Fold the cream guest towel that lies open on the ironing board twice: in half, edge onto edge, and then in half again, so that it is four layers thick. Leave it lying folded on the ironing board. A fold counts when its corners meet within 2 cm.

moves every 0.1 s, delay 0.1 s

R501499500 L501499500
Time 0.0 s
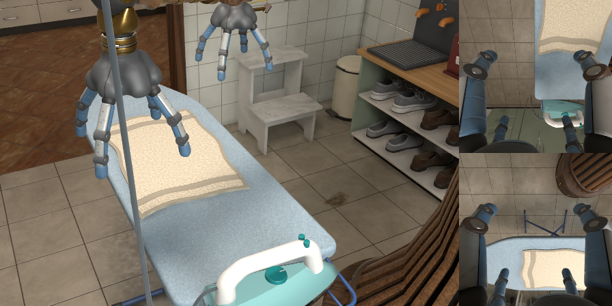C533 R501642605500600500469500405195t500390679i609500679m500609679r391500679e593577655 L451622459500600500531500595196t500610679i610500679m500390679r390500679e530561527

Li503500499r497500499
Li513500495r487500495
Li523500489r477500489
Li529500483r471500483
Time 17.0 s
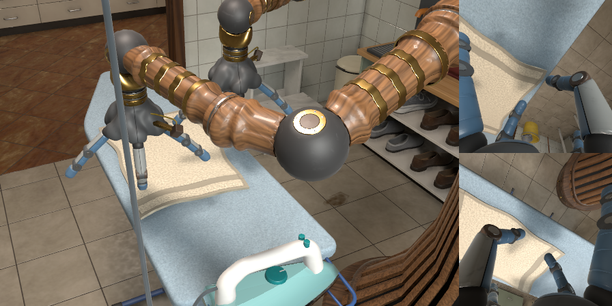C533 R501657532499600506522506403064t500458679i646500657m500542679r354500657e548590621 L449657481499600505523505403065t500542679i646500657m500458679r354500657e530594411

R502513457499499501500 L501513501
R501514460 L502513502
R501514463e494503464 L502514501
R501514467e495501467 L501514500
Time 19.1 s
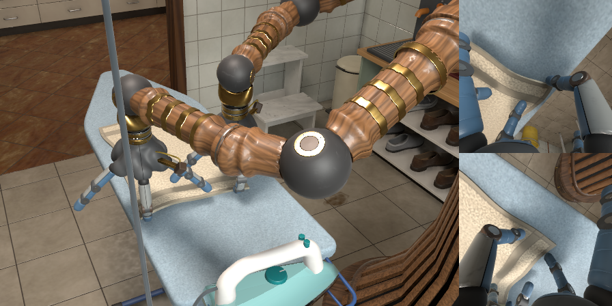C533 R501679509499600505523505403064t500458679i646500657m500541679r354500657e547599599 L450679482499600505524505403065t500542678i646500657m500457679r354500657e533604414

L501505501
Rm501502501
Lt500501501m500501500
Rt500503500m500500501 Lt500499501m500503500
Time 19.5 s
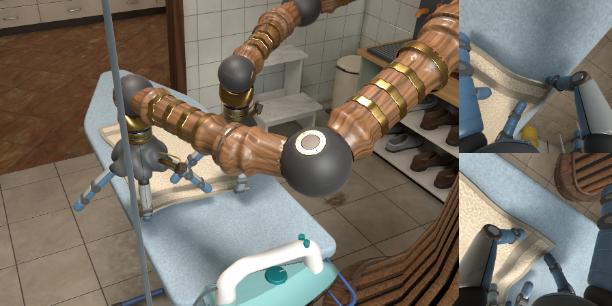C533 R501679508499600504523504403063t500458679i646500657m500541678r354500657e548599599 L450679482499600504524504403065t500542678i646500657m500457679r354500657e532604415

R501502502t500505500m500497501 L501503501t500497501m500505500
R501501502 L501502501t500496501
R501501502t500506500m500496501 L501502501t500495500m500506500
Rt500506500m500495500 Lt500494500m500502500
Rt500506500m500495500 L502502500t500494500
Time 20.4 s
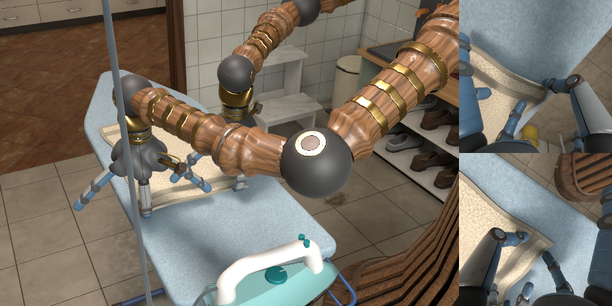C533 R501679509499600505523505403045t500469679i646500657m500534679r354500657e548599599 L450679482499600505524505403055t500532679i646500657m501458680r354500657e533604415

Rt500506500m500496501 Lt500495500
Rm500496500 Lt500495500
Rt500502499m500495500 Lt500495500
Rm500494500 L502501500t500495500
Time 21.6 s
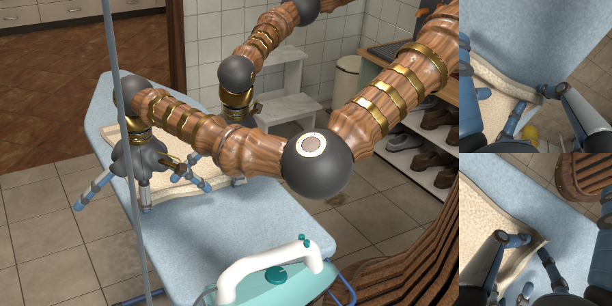C533 R501679509499600505523505403025t500473679i646500657m500517679r354500657e547599599 L450679482499600505524505403037t500514679i646500657m500457679r354500657e533604414

Rm500494500 Lt500495500
Rm500494500 Lt500495500
Rm500494500 Lt500494500
Rm500493501 Lt500494501
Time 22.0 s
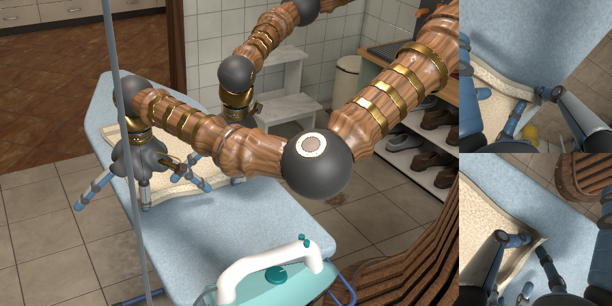C533 R501679509499600505523505403018t500473679i646500657m500511680r354500657e547599599 L450679482499600505524505403031t500508679i646500657m500457679r354500657e533604414

Rm500493501 Lt500492499i500500501m500507498r501500501
Rm500493500 Lt500487491i496500504m500522492r505500505
R501501501t500511495i497500503m500485489r503500503 Lt500479483i492500506m500535484r507500506
Rt500521489i494500505m501473478r506500505 Lt500481483i492500506m500534483r508500506
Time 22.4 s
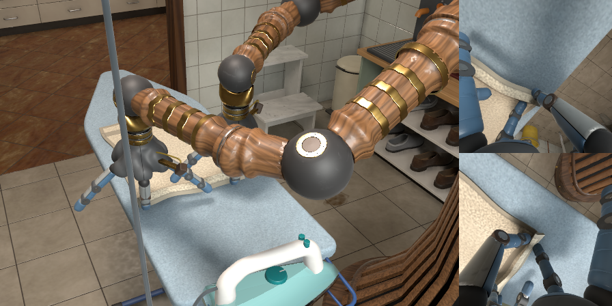C533 R501679509498600505523505403011t500473679i646500657m499503681r354500657e547599599 L450679482499600505524505403008t500495675i644500659m501468676r356500659e533604414

Rt500525485i492500506m501468471r508500506 L501498500t500485490i492500506r508500506
Rt500521488i492500506m501469474r508500506 Li492500506m499524487r508500506
Ri492500506r508500506 Lt500485491i492500505r508500505
Ri492500505r508500505 Lt500484490i492500505m499525486r508500505
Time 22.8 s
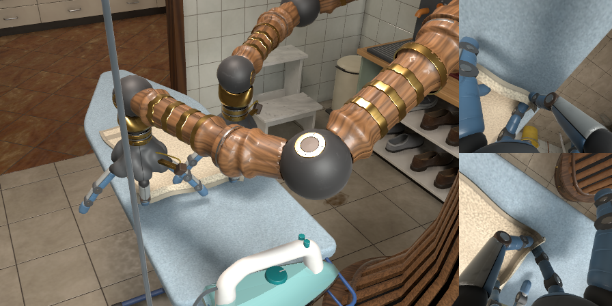C533 R501679509499600505523505403000t500480676i637500664m499500677r363500664e547599599 L450679482499600505524505403001t500492673i634500667m501472675r366500667e533604414

Ri492500505r508500505 Li492500505m499526486r508500505
R502496502i492500505r508500505 L501496502i492500505r508500505
R502486504i492500505r508500505 L501486504t500485489i491500505r509500505
R501475507i492500504r508500504e495487506 L501475507i491500504m499528484r508500504
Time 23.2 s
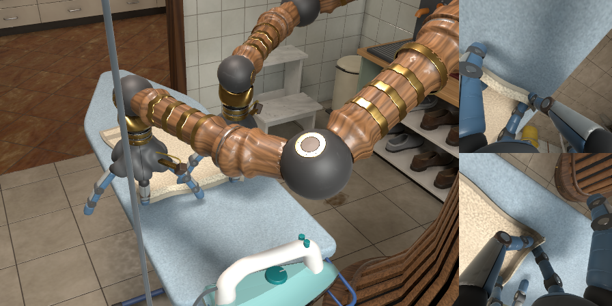C533 R501678509499600505523505403000t500481676i628500670m499500677r372500670e547598600 L450678483499600505524505403000t500491674i624500673m501471676r376500673e532603414

R501468511i492500504r508500504e495484510 L501469511i493500503r506500503
R501465517i493500504r507500504e497486515 L501466516499500500500r505500502
R501463524499500499500e498485522 L500463524
R500461531i496500502r504500502 L499460531i499500501
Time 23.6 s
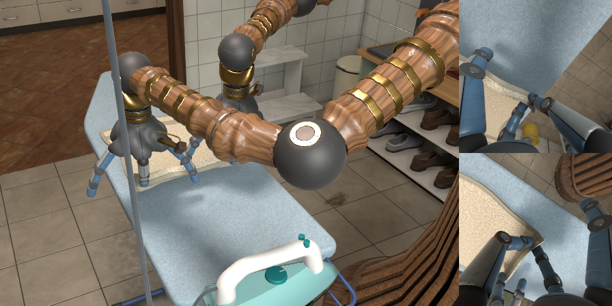C533 R501664515498600505523505403000t500481676i619500675m499500677r381500675e546592609 L450665488499600504524504403000t500491674i616500676m501471676r384500677e527597416

R501461535 L499460536499500500500e477478522
R501461537r502500501 L500461538e475476526
R501461539499500499500 L500461539499500499500
R500461539 L499461539
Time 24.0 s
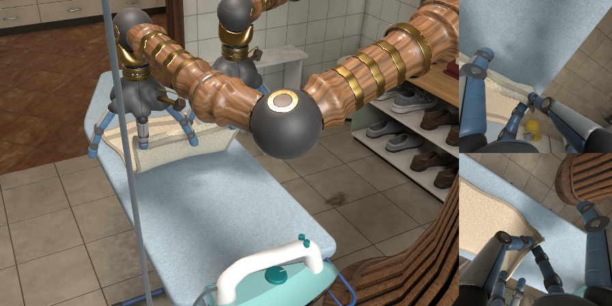C533 R500647530498600503523504403000t500481676i615500677m499500677r384500677e547585624 L449648504499600503524503403000t500491674i616500677m501471676r385500677e518587426

R501462539e504469532 L499461540499500500500
R501462538500500499500e504462531 L499461539
R501460538e508470530 L500460538
R501460537499500499500e509466529 L500460537499500500500e482463533
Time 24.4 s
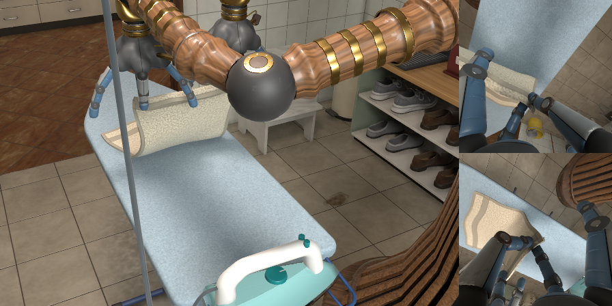C533 R499630547499600502523502403000t500481676i615500677m499500677r384500677e550572638 L448631521500600502524502403000t500491674i616500677m501471676r385500677e509578439

R501461538e511463529 L500460537e483459534
R501461539e512471526 L499460538e486466538
R501462537499499499500e513467525 L499462537500500500500e489469538
R501463534e515463523 L500462534499499500500e491462535
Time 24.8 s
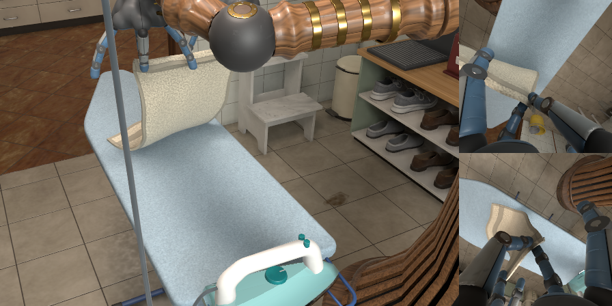C533 R499613564499600501524501403000t500481676i615500677m499500677r384500677e556556651 L447614537500600501524500403000t500491674i616500677m501471676r385500677e503561453

R501464529e512471516 L500463529e495466532
R502465523e509477511 L500465522e498475528
R501464516e508468506 L500467514e499473521
R501467509e506468502 L499469508e501469515
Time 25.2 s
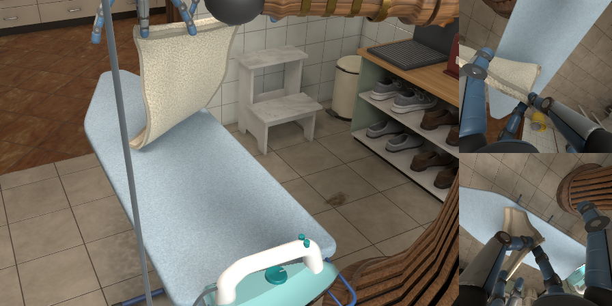C533 R499598576499600500524500403000t500481676i615500677m499500677r384500677e562542658 L447598549501600499524499403000t500491674i616500677m501471676r385500677e502547464

R502475504e503481499 L500476503e501477510
R503487499e499494497 L502488498
R506503491e496504496 L504505489
R509518482e493511494 L507518480
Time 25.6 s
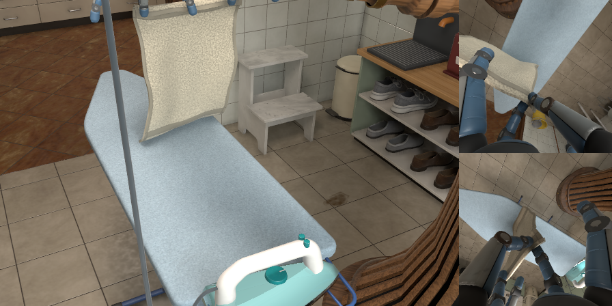C533 R499589577499600500524500403000t500481676i615500677m499500677r384500677e562537657 L447590551500600500524500403000t500491674i616500677m501471676r385500677e502541463

R511526476e491516492 L510526474
R513529473e490517490 L511530472
R514532472e489517488 L513533471
R515536471e489520488 L514536469
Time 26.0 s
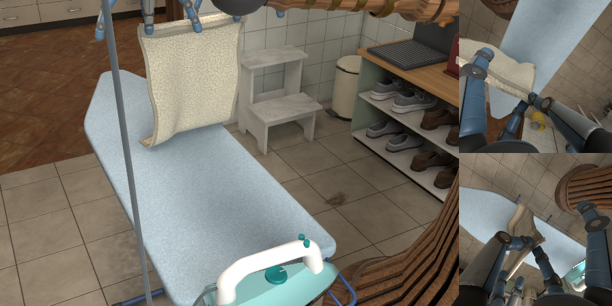C533 R503600566500600501524501403000t500481676i615500677m499500677r384500677e558542653 L451602540500600500524500403000t500491674i616500677m501471676r385500677e504549449

R516539469499500500500e488524486 L514539468
R517541468e488526485 L515541467
R517541467e487525481 L516541466
R518540467e487523480 L517540465
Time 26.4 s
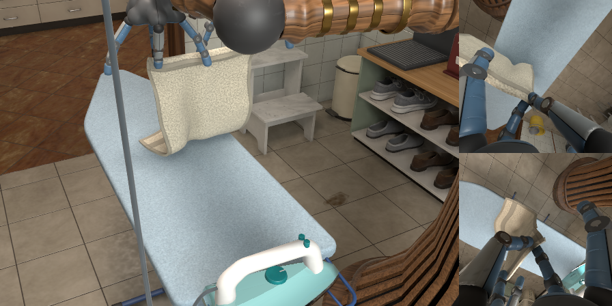C533 R510617553500600500524500403000t500481676i615500677m499500677r384500677e553552646 L458619527500600500524500403000t500491674i616500677m501471676r385500677e509559433

R518536466 L516536464
R518530466 L516530465
R518525467e489525475 L516524466
R518519468e490523475 L516518467
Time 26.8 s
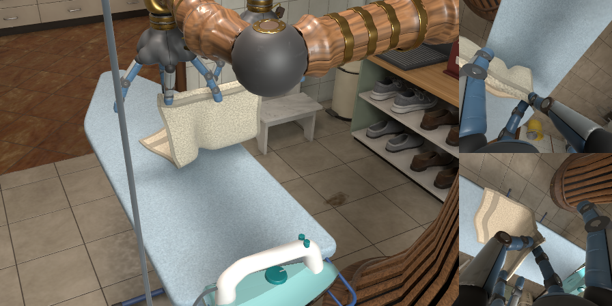C533 R516632538500600500524500403000t500481676i615500677m499500677r384500677e548561636 L465634511500600500524500403000t500491674i616500677m501471676r385500677e517568419

R517514468 L516514468
R517511468 L516511468e518506475
R517508469 L515507467e518502476
R515505473 L513505471
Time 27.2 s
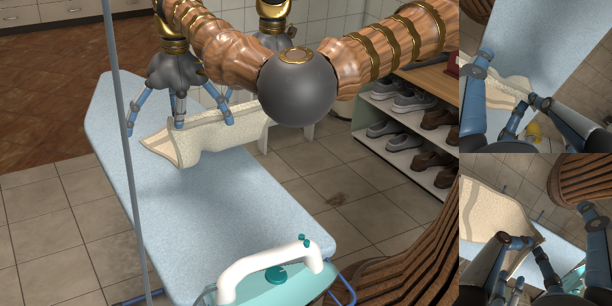C533 R523638524500600500524500403000t500481676i615500677m499500677r384500677e544565624 L471639498500600500524500403000t500491674i616500677m501471676r385500677e526571407

R510503484 L508503484
L503500496
hold
hold
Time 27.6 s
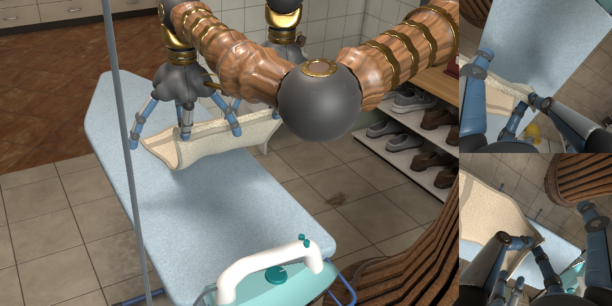C533 R526639518500600500524500403000t500481676i615500677m499500677r384500677e543566621 L474640492500600500524500403000t500491674i616500677m501471676r385500677e529571403

hold
hold
hold
hold
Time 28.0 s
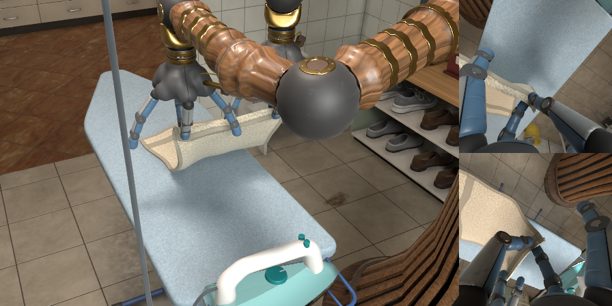C533 R526639518500600500524500403000t500481676i615500677m499500677r384500677e543566621 L474640492500600500524500403000t500491674i616500677m501471676r385500677e529571403

hold
hold
R494500517500498500500 L494500511500498500500
R487502533500496500500 L488501521500496500500
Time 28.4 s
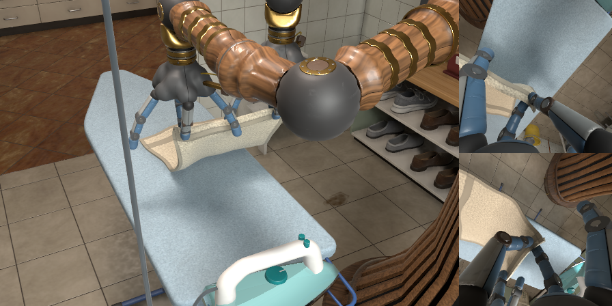C533 R525639519500600500525500403000t500481676i615500677m499500677r384500677e544566623 L474640492500600500525500403000t500491674i616500677m501471676r385500677e527571405

R484504540500496500500 L486503528499495500500
R484506539500496500500e511502527 L486504528499496501500
R485507537500496500500e511500525 L486505526500497501500
R486508534e511502523 L485507524500497501500
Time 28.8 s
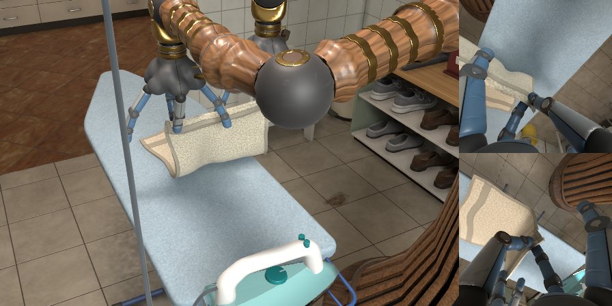C533 R517641535500600500531500405000t500481676i615500677m499500677r384500677e549566636 L467642504501600499530499405000t500491674i616500677m501471676r385500677e519573416

R487511533500499500500e511504521 L485509525
R487515534e511507519 L484513527
R486523535 L483521529500499501500
R486530534 L482529529
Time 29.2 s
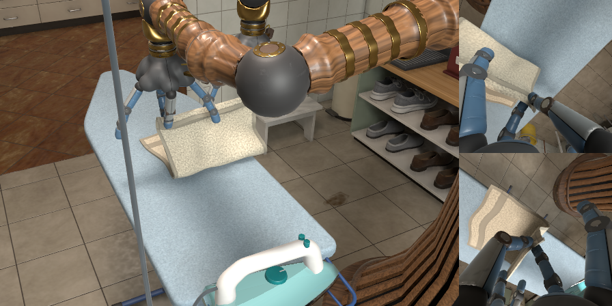C533 R510647549500600499533499406000t500481676i615500677m499500677r384500677e554569645 L460647516501600499532499405000t500491674i616500677m502471676r385500677e513576429

R486535532 L482535528e490515534
R487537530 L482536527e491514535
R489534527501500501500 L484533524
R491529524 L487529520
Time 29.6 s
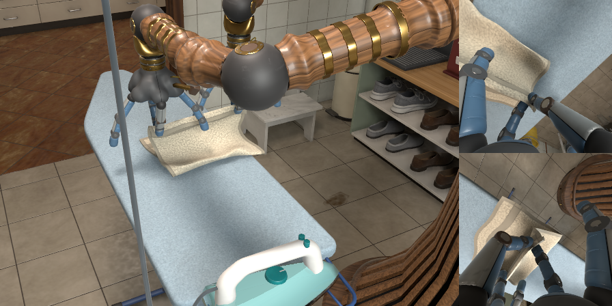C533 R502662562500600499533499406000t500481676i615500677m499500677r384500677e558577650 L453662529502600499532499405000t500491674i616500677m502471676r385500677e509582444

R492523521 L489523517
R494519518e504507503 L490519514
R495516515 L491515511
R497513513 L493512509
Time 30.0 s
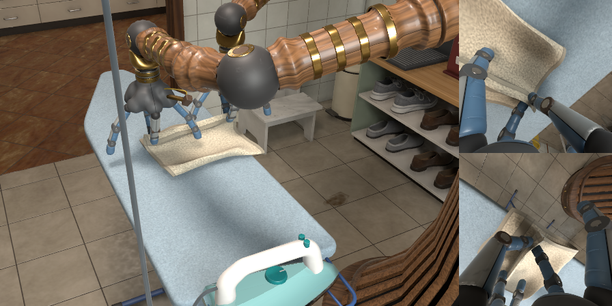C533 R497672570500600499533500406000t500481676i615500677m499500677r384500677e560580652 L448672537502600499532499405000t500491674i616500677m502471676r385500677e507586454

R500508508 L496507504
hold
hold
R503500501
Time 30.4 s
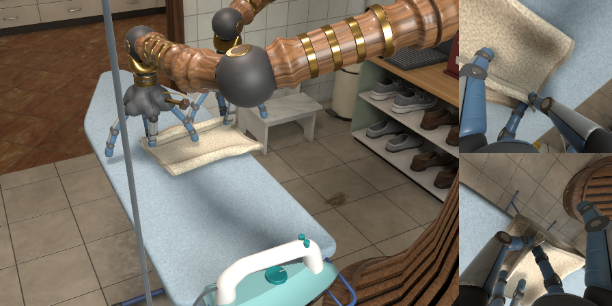C533 R496674573500600499533500406000t500481676i615500677m499500677r384500677e561581652 L447675540501600499532499405000t500491674i616500677m502471676r385500677e507587456

hold
hold
hold
Rt500517489i501500500m501471476r499500499 Lt500487491i501500499m498526485r499500499
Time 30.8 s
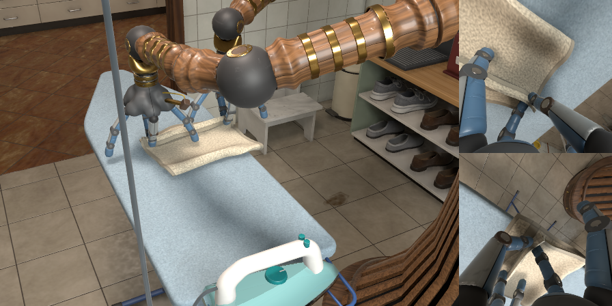C533 R496674573499600500533500406000t500481676i615500677m499500677r384500677e561581652 L447675540501600500532499405000t500491674i616500677m502471676r385500677e507587456

Rt500507495i511500495m501490489r490500495 Lt500505501i510500495m498515493r489500495
R503501501t500490501i520500489m501523503r483500491 L499500498t500530506i523500486m498496500r483500491
Rt500480503i522500487m501537503r477500486 Lt500552506i522500486m498485503r478500487
Rt500477504i518500487m501534502r481500487 Lt500545502i516500489m498480504r481500487
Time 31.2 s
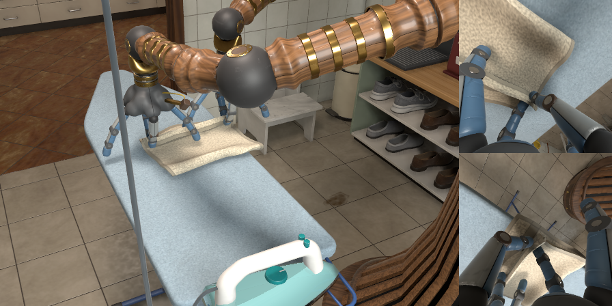C533 R496675573500600500533500406012t500477675i629500670m499509677r373500671e561581653 L446675539501600499533499405015t500507678i630500669m501473675r373500671e507587456

Rt500487502i513500490m500526500r485500489 L501499499t500524499i511500492m500485503r485500489
Ri506500495m500511500 Lt500510498m500494501r491500493
Rt500501500 Lt500504500i505500496
R501499500i503500497
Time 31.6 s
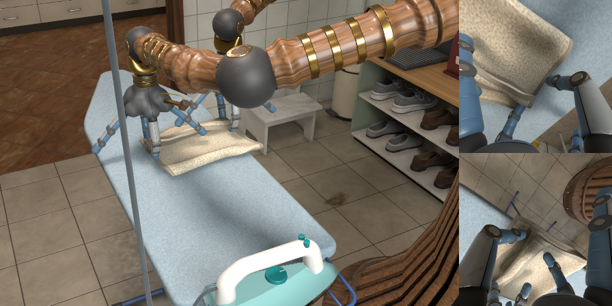C533 R496675573500600500533500406061t500459679i644500660m500540678r355500658e561581653 L446675539500600499533499406069t500543678i644500659m500455679r355500658e507587456

hold
L501499501
R501500501i501500499 L501500501
R501500502 L501500502
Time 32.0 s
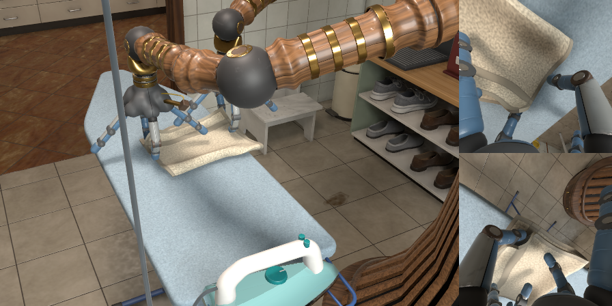C533 R496675573500600500533500406060t500460679i645500658m500540679r354500658e561581652 L446675539500600499533499406071t500545679i646500658m500455679r354500658e507588456

R500500502
R500500502 L500499502
R500500502 L500499502
R499499504 L499499504
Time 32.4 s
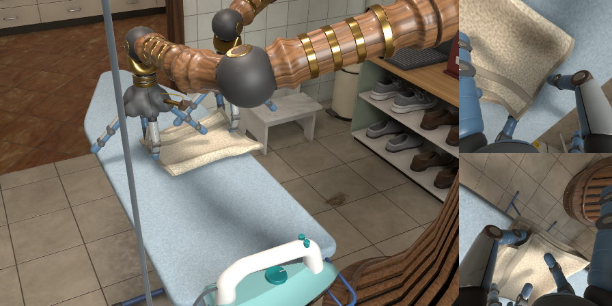C533 R496675574500600500533500406060t500460679i646500658m500540679r354500658e561582653 L446676540501600499533499406071t500545679i646500658m500455679r354500658e507588457

R496499509 L496499508
R493500514 L493500514t500499500
R490500518 L491500519e496496529
R488500521 L489500521
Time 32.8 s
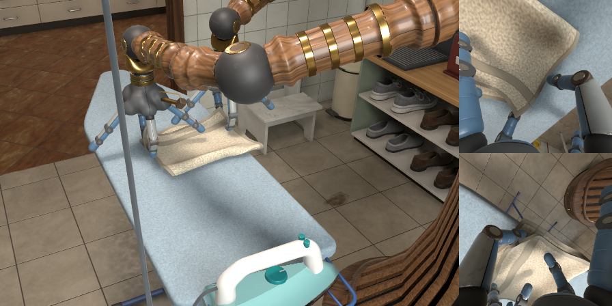C533 R493676578500600500533500406060t500460679i646500658m500540679r354500658e562582654 L443676544501600499533499406071t500545679i646500658m500455679r354500658e506587465

R488499523 L488499522
R488499522e500498501 L488499522
R489499520e499497500 L489499520
R490498517 L491497517
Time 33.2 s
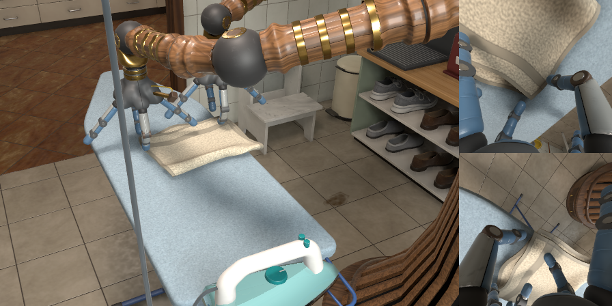C533 R487676588500600500533500406060t500460679i646500658m500540679r354500658e563580656 L437676554501600499533499406070t500544679i646500658m500455679r354500658e505585479

R493493513 L493493513
R495485510 L495485510
R497475508 L497475507
R499470507500501500500 L502469503500501501500
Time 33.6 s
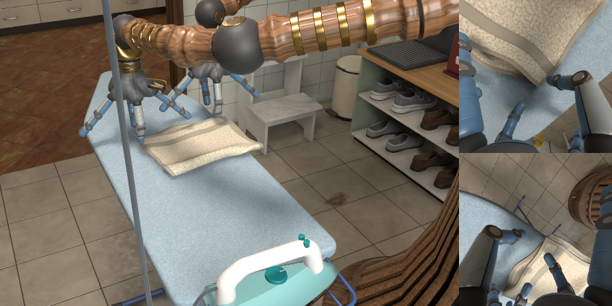C533 R483671593500600500533500406060t500460679i646500658m500540679r354500658e564577658 L433672559501600499533499406070t500544679i646500658m500455679r354500658e505582485

R503472508498503501500e505488509 L511472496497505502500e496486492
R506478511495505502500e512493516 L519478490495509503500e496486484
R509482513493506502500 L527481485493512504500
R511485513491508502500 L532484483491514504500
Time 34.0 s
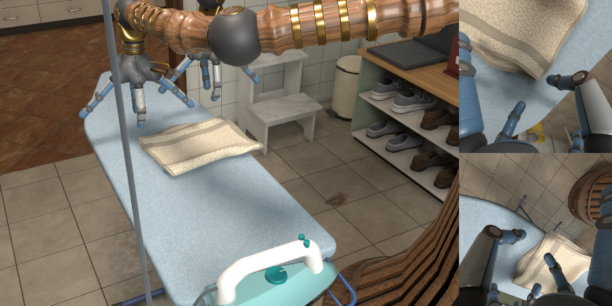C533 R485660597497600495528496404060t500460679i646500658m500540679r354500658e570573666 L438661557496600494524495403070t500544679i646500658m500455679r354500658e503576475

R512488513491509503500 L534488482490515504500
R511490512491509503500 L534490483489515504500e499488486
R509493510491508502500 L534493484489515504500e499487489
R508496508491508502500 L535496486490515504500e499489492
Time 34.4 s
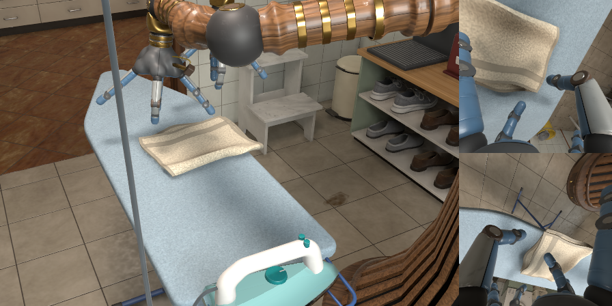C533 R489655603492598482515484402060t500460679i646500658m500540679r354500658e581577676 L452656549485597482502482402070t500544679i646500658m500455679r354500658e502570466

R506498506491508503500 L535498486490515504500
R506499505491509503500 L537499486489515504500
R506500505491509503500 L538500487489515504500
R505500505491508503500 L538501487490515504500e499491502
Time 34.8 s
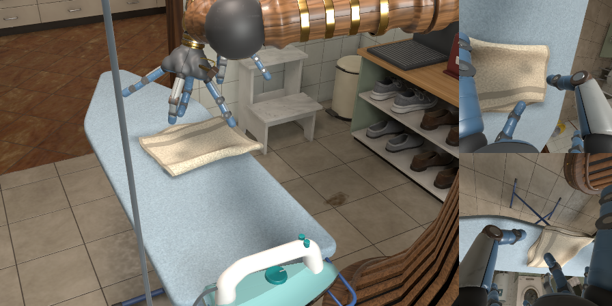C533 R491655605485594471503471404060t500460679i646500658m500540679r354500658e592584682 L468655543473592472482467408070t500544679i646500658m500455679r354500658e502566462

R504500504491508503500 L538500488490515504500e499490506
R504500503491509503500 L538500491489515504500e498491511
R504500502491509503500 L538501494489515504500
R503500501491508503500e518518503 L536501498490515504500
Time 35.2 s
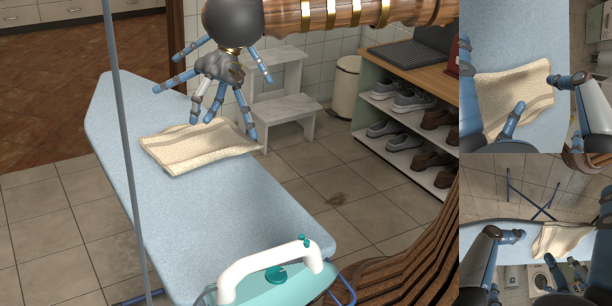C533 R492655607476589461492458410060t500460679i646500658m500540679r354500658e602593684 L484655539459585467464452420070t500544679i646500658m500455679r354500658e502562465

R502499500492508503500 L535500503490515505500e498488533
R504502497491509503500 L535502506490515505500e498478544
R505504493491509503500e511516498 L534503509490515504500e501486546
R507506488491508503500e519524495 L534505510490515504500e503501544
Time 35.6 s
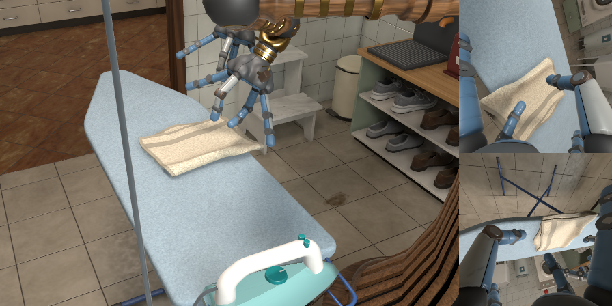C533 R493655606467582453483446418060t500460679i646500658m500540679r354500658e611599686 L498656541445576467451438439070t500544679i646500658m500455679r354500658e501556481

R508507483492508504500 L534508510490515505500e506502550
R510510478492508504500 L535511511490514505500e510496560
R511511476492508503500e510517493 L533512512491513504500e512501555
R513515475493507502500e519530487 L529514513492512503500e513512545
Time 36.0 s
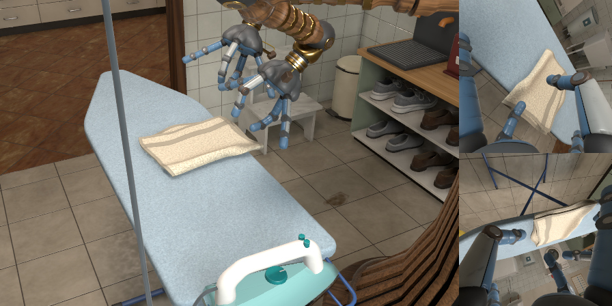C533 R496659598457574448476435428060t500460679i646500658m500540679r354500658e620610683 L513659547432567470445426461070t500544679i646500658m500455679r354500658e505556505

R517523473494506502500e523540480 L523519517494509503500e514520539
R517524473496504502500 L516520518496507502500
R510513485498502501500 L508511510498504501500
R503503494
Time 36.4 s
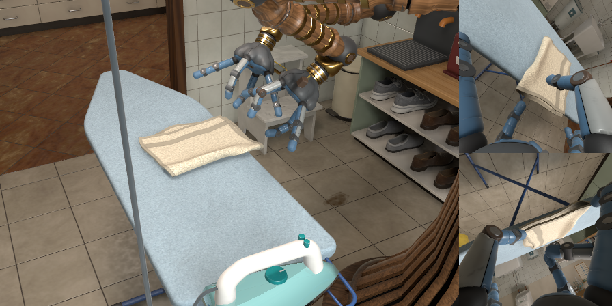C533 R502668588451568445473429436060t500460679i646500658m500540679r354500658e628624676 L521667554426561474444421475070t500544679i646500658m500455679r354500658e509563518

hold
hold
hold
hold
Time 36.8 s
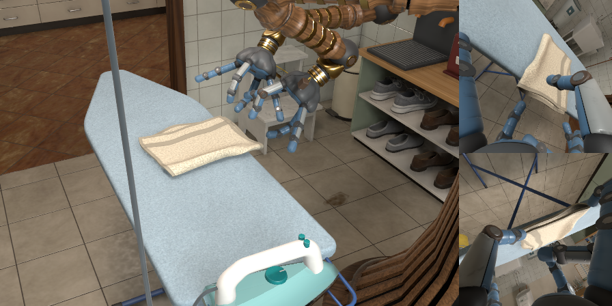C533 R502668587451568445472428436060t500460679i646500658m500540679r354500658e628624676 L521667554426562474444421475070t500544679i646500658m500455679r354500658e509563518

hold
hold
R499514497 L498516494
R496528495 L496531489
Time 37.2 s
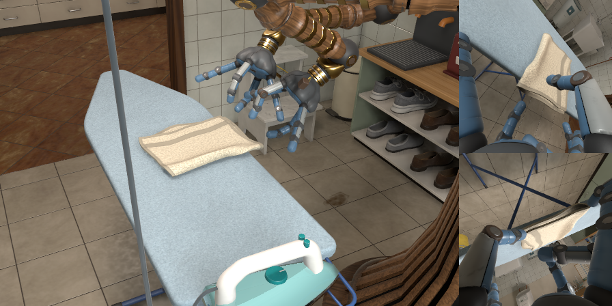C533 R502669588451568445472428436060t500460679i646500658m500540679r354500658e628624676 L521668554426562474444421475070t500544679i646500658m500455679r354500658e509565518

R492528492 L492531489500500500500
R489521492 L489522491
R489513492 L487513490e497501492
R488505492 L486505490e495494490
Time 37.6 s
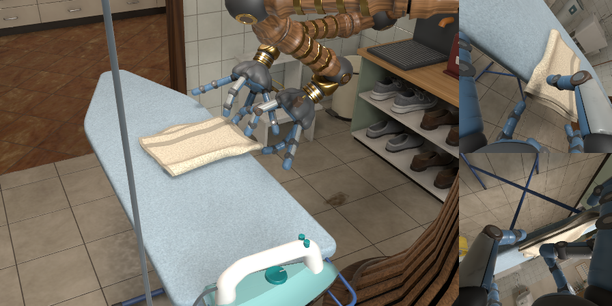C533 R498680585451568445472428436060t500460679i646500658m500540679r354500658e624628671 L517680550426561474444421475070t500544679i646500658m500455679r354500658e509570515

R489499493 L485499491e495492489
R491496495 L486497492e495490490
R496497497 L492498495e497495493
R500499498 L498499497
